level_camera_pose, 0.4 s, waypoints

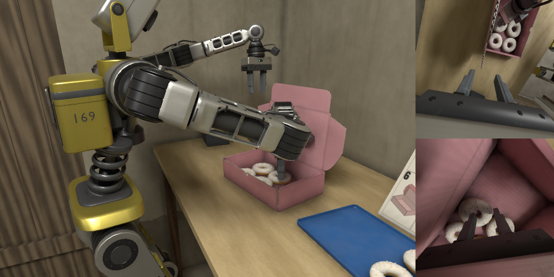R 221 432 888, 0 100 0, -17 0 -98, 39. L 178 191 1110, 1 99 -15, -86 -7 -50, 44. Base. Camera 477, -2 32 95, 100 5 0
R555608472500600500483500402039 L545548527501599485414493450044 B500500500

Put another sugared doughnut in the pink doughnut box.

R559595462500600500477500403039 L545548528
